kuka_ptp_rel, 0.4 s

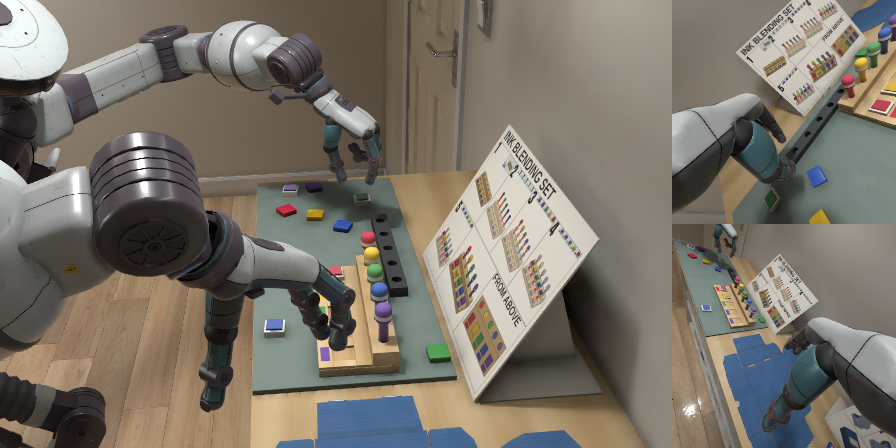R joints 88 112 -34 101 127 -75 -32, 499 -637 291, 0 0 -100, 87 50 0, 119, tips 21 -14 152, 30 130 154, 6 130 155. L joints 130 51 -84 112 75 -63 31, 764 104 130, 6 -2 -100, -83 56 -6, 21, tips 22 -29 153, 22 -87 155, 9 -54 93. Torso joints 277. Base. Camera 443 -1235 763, 18 86 -48, 98 -22 -3

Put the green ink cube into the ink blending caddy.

R: PTP_REL {A1 -0.12, A2 0.04, A3 -1.01, A4 0.37, A5 -0.10, A6 0.79, A7 -0.26}
L: PTP_REL {A1 -1.96, A2 2.56, A3 -1.18, A4 0.37, A5 -9.19, A6 -3.79, A7 14.53}
L: GRIP(21.4)
SET_torso({t1 7.2})
